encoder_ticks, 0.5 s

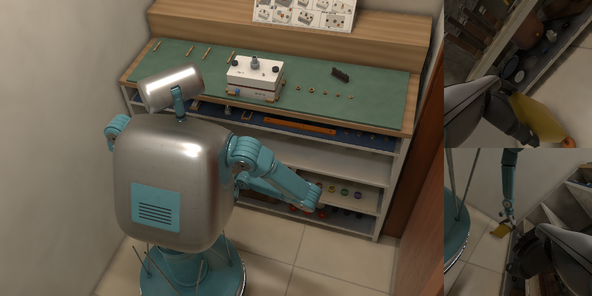R joints 34 48 -73 124 14 -37 7, 328 -69 414, 3 9 -100, 34 94 9, 26, tips 15 26 125, 21 67 125, 4 67 125. L joints 20 6 2 42 -8 4 4, 414 307 160, 2 14 -99, -100 5 -2, 96, tips 15 7 124, 21 -104 123, 4 -104 127. Torso joints 7. Base. Camera -687 -566 1984, 60 28 -74, 32 -94 -10
2440,2589,1216,3454,2212,1625,2127,26,15,26,125,21,67,125,4,67,125,2275,2114,2068,2529,1958,2095,2094,96,15,7,124,21,-104,123,4,-104,127,7,0,0,2048

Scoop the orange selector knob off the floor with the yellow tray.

2440,2589,1216,3455,2212,1625,2127,26,16,26,124,21,67,125,4,67,125,2281,2112,2072,2517,1956,2109,2090,81,16,-15,127,21,-94,126,5,-88,128,7,0,0,2048
